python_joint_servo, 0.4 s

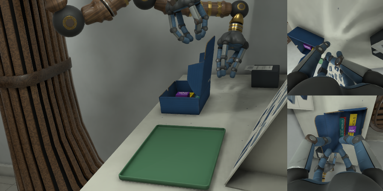R joints -47 13 11 107 -13 -106 -100, 577 76 1071, 28 0 -96, -62 76 -18, 43, tips 0 -32 179, 32 0 179, 0 31 179, -31 0 179. L joints 4 28 17 56 16 -99 -131, 678 256 885, -13 -47 -87, 37 79 -48, 0, tips 0 -28 161, 32 -5 189, -1 -36 190, -24 -3 188. Torso joints 623. Base. Camera 836 -1153 1254, -35 89 -30, 94 34 -9
right.servo_j([-0.824, 0.233, 0.199, 1.863, -0.222, -1.852, -1.737])
right.gripper.move(0.043)
right.move_thumb(0.000, -0.032, 0.179)
right.move_index(0.032, 0.000, 0.179)
right.move_middle(0.000, 0.031, 0.179)
right.move_ring(-0.031, 0.000, 0.179)
left.servo_j([0.063, 0.489, 0.299, 0.979, 0.286, -1.730, -2.288])
left.gripper.move(0.000)
left.move_thumb(0.000, -0.028, 0.161)
left.move_index(0.032, -0.005, 0.189)
left.move_middle(-0.001, -0.036, 0.190)
left.move_ring(-0.024, -0.003, 0.188)
torso.move(0.623)
base.move(0.000, 0.000, 0.000)

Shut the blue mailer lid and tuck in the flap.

right.servo_j([-0.783, 0.260, 0.173, 1.820, -0.289, -1.721, -1.822])
right.gripper.move(0.045)
right.move_index(0.033, 0.000, 0.179)
right.move_middle(0.000, 0.032, 0.179)
right.move_ring(-0.032, 0.000, 0.179)
left.servo_j([0.062, 0.488, 0.299, 0.982, 0.286, -1.731, -2.287])
left.move_thumb(0.000, -0.030, 0.159)
left.move_middle(-0.001, -0.032, 0.190)
left.move_ring(-0.032, -0.003, 0.189)
